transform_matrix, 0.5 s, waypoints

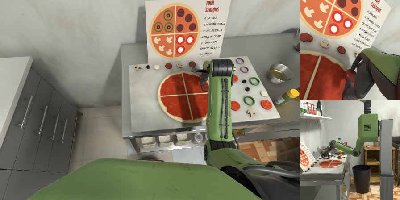R 568 -226 987, 0 0 -100, 97 -23 0, 20, tips 17 22 106, 17 71 108, 6 44 65, -10 42 57. Camera 114 4 1583, 47 3 -88, 7 -100 0
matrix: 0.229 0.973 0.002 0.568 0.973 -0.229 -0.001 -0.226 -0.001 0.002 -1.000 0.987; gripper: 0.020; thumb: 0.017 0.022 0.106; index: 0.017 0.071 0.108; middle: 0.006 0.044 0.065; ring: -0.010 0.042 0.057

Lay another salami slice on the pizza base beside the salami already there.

matrix: 0.173 0.985 0.000 0.569 0.985 -0.173 0.003 -0.209 0.003 0.000 -1.000 0.969; gripper: 0.006; thumb: 0.017 0.025 0.105; index: 0.017 0.066 0.107; ring: -0.010 0.041 0.058
